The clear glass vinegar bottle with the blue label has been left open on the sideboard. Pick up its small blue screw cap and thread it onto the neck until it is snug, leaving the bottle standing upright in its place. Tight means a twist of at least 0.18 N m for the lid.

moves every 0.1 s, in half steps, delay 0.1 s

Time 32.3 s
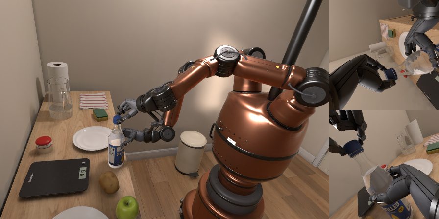C528 R465632422435514425425500566057t513505604i518575605m504575605r489575602e535569480 L466604421427564477530500405015t515481604i512445605m506463554r492466549e562544450

L502498496500530500500
L502498498500522500500
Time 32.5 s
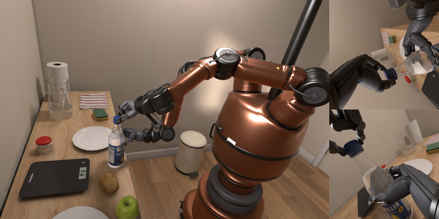C528 R465632422435514425425500566057t513505604i518575605m504575605r489575602e535569480 L466604421425565487517499401015t515481604i512445605m506462553r492466548e560545444

L502500500502516502500t500466485r500499499
L502500500502510502500
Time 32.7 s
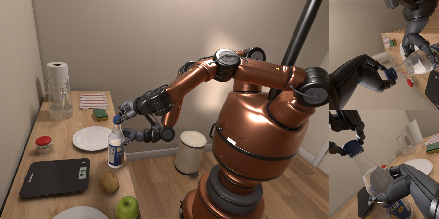C528 R465632422435514426425500566057t513505604i518575605m504575605r489575602e535569480 L466604421424564492510499401015t516481604i512445605m506462553r492465548e559545441

hold
hold
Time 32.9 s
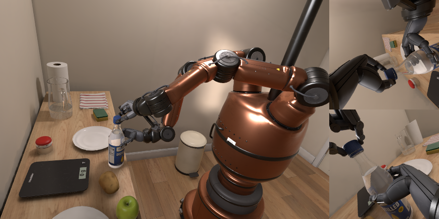C528 R465632422435514426425500566057t513505604i518575605m504575605r489575602e535569480 L466604421423564494508500400015t516481604i512444606m506462553r492465547e559546439

L500498500500510500500
L500498498500518500500
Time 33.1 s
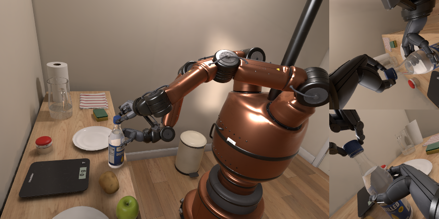C528 R465632422435514426425500566057t513505604i518575605m504575605r489575602e535569480 L466604421423564495506499400015t516481604i512444606m506462553r492465547e558546438

Rt502541489i499476497r501493500 L502498496502522500500
L502498498502524500500t499466486r500499499
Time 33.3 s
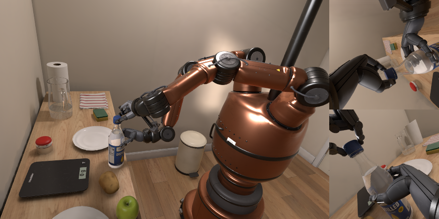C528 R465632422435514426425500566057t513505604i518575605m504575605r489575602e535569480 L466604421423564501498500400015t516480604i512444606m506462553r492465547e558547434

L500498498500522500500
L502498500500516500500
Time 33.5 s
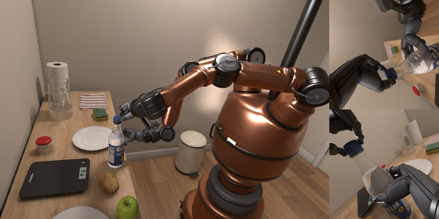C528 R465632422435514426425500566057t513505604i517575605m504575605r490575602e535569480 L466604421424564506492500400015t516480604i512444606m506462553r492464547e557548432

L502498500
L502498500502504500500t497467486i508538478
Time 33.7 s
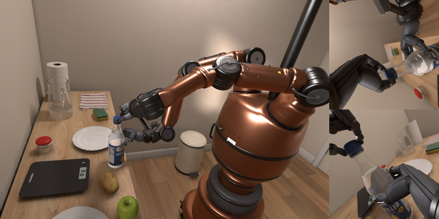C528 R465632422434514426425500566057t513505604i517575605m504575605r490575602e535569480 L466604421424565509488499401015t516480604i512444606m506462553r492464546e557549428

hold
hold
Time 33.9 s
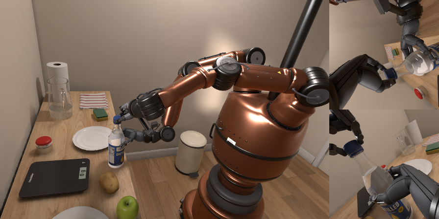C528 R465632422434514426425500566057t513505604i517575605m504575605r490575602e535569480 L466604421424565509488500401015t516480604i512444606m506462553r492464546e557550428

hold
L502498502
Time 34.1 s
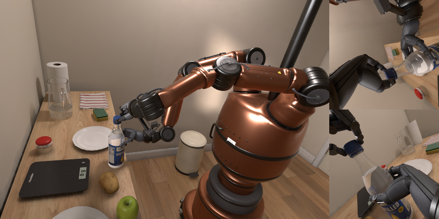C528 R465632422434514426425500566057t513505604i517575605m504575605r490575602e535569480 L466604421424565509488500401015t516480604i512444606m506462553r492464546e557550428

hold
hold
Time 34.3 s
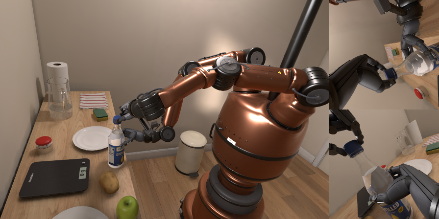C528 R465632422434514426425500566057t513505604i517575605m504575605r490575602e535569480 L466604421424565509488500401015t516480604i512444606m506462553r492464546e557550428

L502498502t497482495i504522492
Lt500499500i500501500
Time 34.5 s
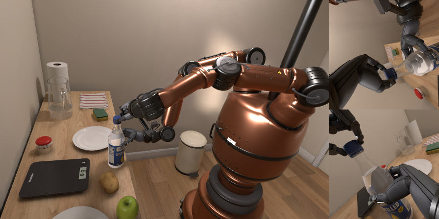C528 R465632422434514426425500566057t513505604i517575605m504575605r490575602e535569480 L466604421424565509488500401015t516480604i512444606m506462553r492464546e557550428

Lt500502500i500498500
L502498502t500504500i500496500
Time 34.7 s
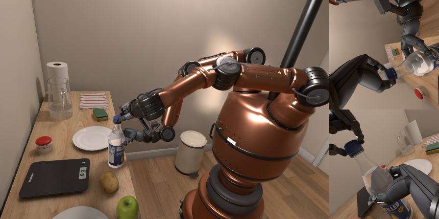C528 R465632422434514426425500566057t513505604i517575605m503575605r490575602e535569480 L466604421424564509488500401017t517481604i512442606m506462553r492464546e557549428

Lt498509500i500490499m500501502r500501502
Lt497519500i500481499m500500505r500501504
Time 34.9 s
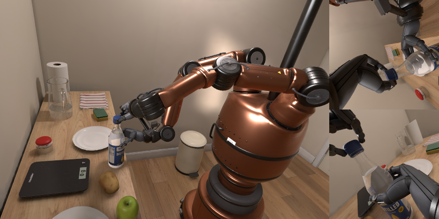C528 R465632422435514425425500566057t513505604i517575605m503575605r490575602e535569480 L466604421424564510487500401023t516486604i512438606m506462553r492464547e557549428

Lt496518500i500485499m500500505r500501505
Lt498507500i501492499m500500505r500501505
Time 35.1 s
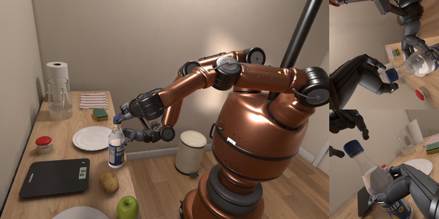C528 R465632422435514425424500566057t513505604i517575605m503575605r490575602e535569480 L466604421424564510487500401037t514495604i512428606m506462556r492465549e557549428

Lt499499500m500501504r500501504
Lm500501504r500501504
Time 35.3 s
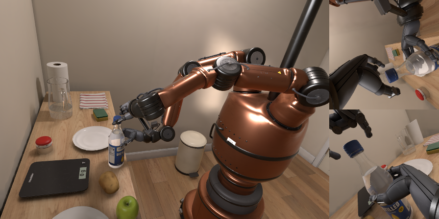C528 R465632422435514425424500565057t513505604i517574605m503575605r490575602e535569480 L466604421424564510487500401043t513499604i513424605m506463559r492466553e557550428

Rt500522498i500488500m500493500r500497500 L500498500
Rt500501500i500499500m500499500r500500501
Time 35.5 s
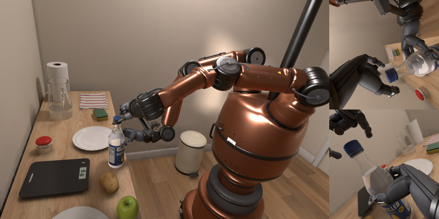C528 R465632422435514425424500565058t513504604i517575605m503575605r490575602e535569480 L466604421424564510487500401041t513498604i513424605m506463561r492466555e557550428

R500500502t500498500i500502500m500502500r500502500 L502492498e500502506
R502500502t500496500i500504500m500504500r500504500 L506482498
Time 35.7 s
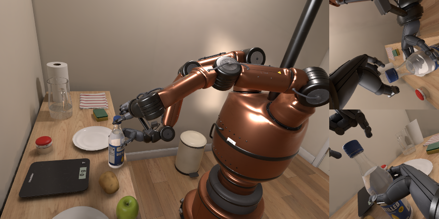C528 R465632422435514425424500565061t513502604i518576605m503576605r490576603e535569480 L466603421424564510487500401041t513498604i513424605m506463562r492466555e557550428

Rt500489499i500510500m500511500r500510499 L514470501
Rt500483497i500513499m500513500r500510500 L524460499
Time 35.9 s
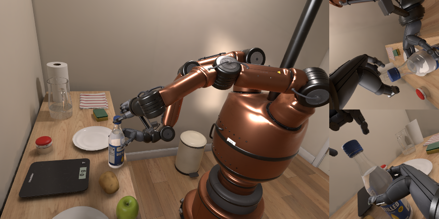C528 R465632422435514425424500565070t513498604i518581606m503580606r489580602e535569480 L468600421424564510487500401041t513498604i513424605m506463562r492466555e557547430

R506498506t500489498i500508498 L538456496
R511498513t500496499i500503499r500506500 L552456492
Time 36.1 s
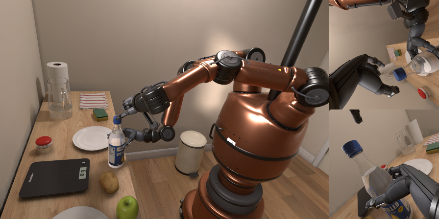C528 R465632422435514425424500565080t513489603i518588605m503588606r489586602e535569480 L470597421424564510487500401041t513497604i513424605m506463562r492466555e558545432

R519498523t500502501m500501500 L566458491
R529498531 L578466492e516462549
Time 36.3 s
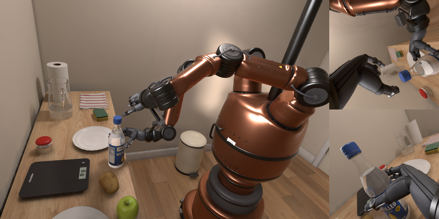C528 R467632424435514425424500565080t513487602i518587605m503590605r489589602e534568481 L477592420424564510487500401041t513497604i513424605m506463562r492466555e559540437

R538496540 L578476492
R546494548 L572482491
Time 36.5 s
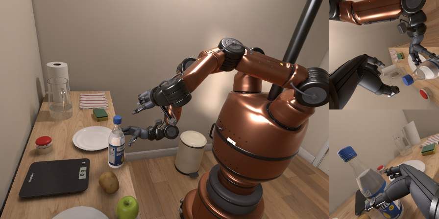C528 R472632429435514425424500565080t513489603i518589604m503590605r489590602e533565485 L488588419424564510487500401041t513497604i513424605m506463562r492466555e561534444

R554494553 L560490491e513464515
R558490553 L546494494e510460498
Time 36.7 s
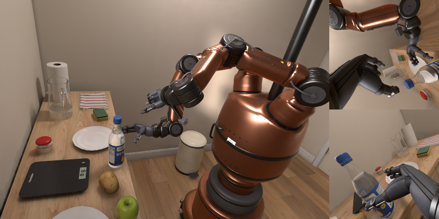C528 R476631433435514425424500565080t513489603i518589604m503590605r489590602e532563487 L493587418424564510487500401041t513497604i513424605m506463562r492466555e562532446

R558486549 L530496495e508470496
R554486543 L514498499e502488496
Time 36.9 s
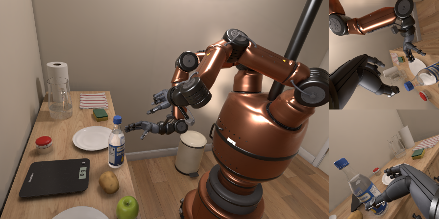C528 R482630439435514425424500565080t513489603i518589604m503590605r489590602e531561491 L498586417424564510487500401041t513497604i513424605m506463562r492466555e563528446

R547488532
R535488522
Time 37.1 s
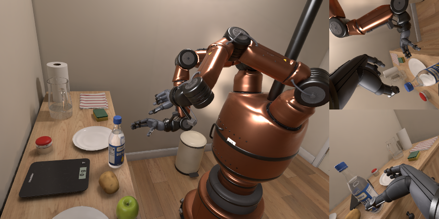C528 R488629443435514425424500565080t513489603i518589604m503590605r489590602e530559494 L499586417424564510487500401041t513497604i513424605m506463562r492466555e564526446

R523492513
hold
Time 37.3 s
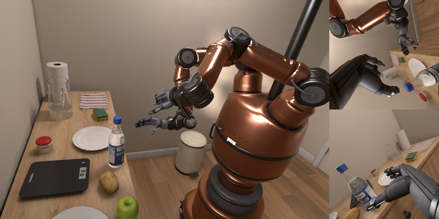C528 R492627446435514425424500565080t513489603i518589604m503590605r489590602e529557496 L498586417424564510487500401041t513497604i513424605m506463562r492466555e564526446

R502498502
hold
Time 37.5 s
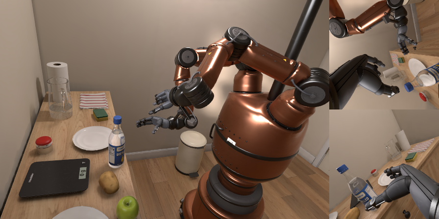C528 R492627446435514425424500565080t513489603i518589604m503590605r489590602e529557496 L498586417424564510487500401041t513497604i513424605m506463562r492466555e564526446

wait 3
L500500498
hold
L500500500
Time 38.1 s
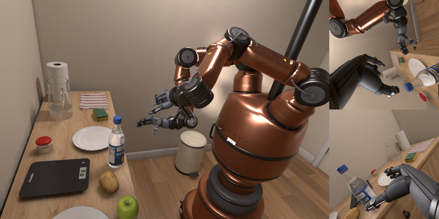C528 R492627446435514425424500565080t513489603i518589604m503590605r489590602e529557496 L498586417424564510487500401041t513497604i513424605m506463562r492466555e564526446

hold
hold
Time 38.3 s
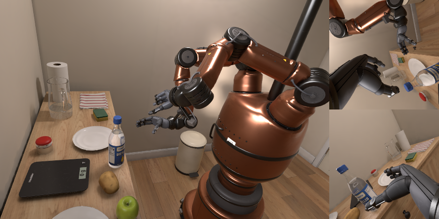C528 R492627446435514425424500565080t513489603i518589604m503590605r489590602e529557496 L498587417424564510487500401041t513497604i513424605m506463562r492466555e564526446

hold
hold
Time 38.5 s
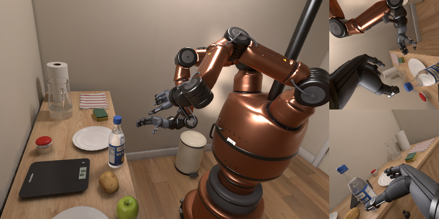C528 R492627446435514425424500565080t513489603i518589604m503590605r489590602e529557496 L498587417424564510487500401041t513497604i513424605m506463562r492466555e564526446

hold
hold
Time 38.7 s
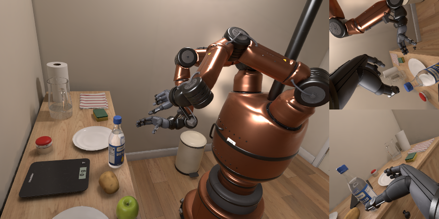C528 R492627446435514425424500565080t513489603i518589604m503590605r489590602e529557496 L498587417424564510487500401041t513497604i513424605m506463562r492466555e564526446

hold
hold
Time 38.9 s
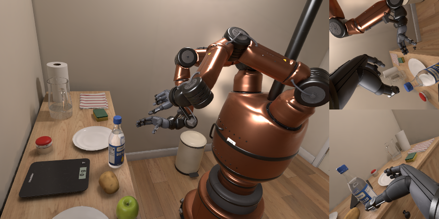C528 R492627446435514425424500565080t513489603i518589604m503590605r489590602e529557496 L498587417424564510487500401041t513497604i513424605m506463562r492466555e564526446

done
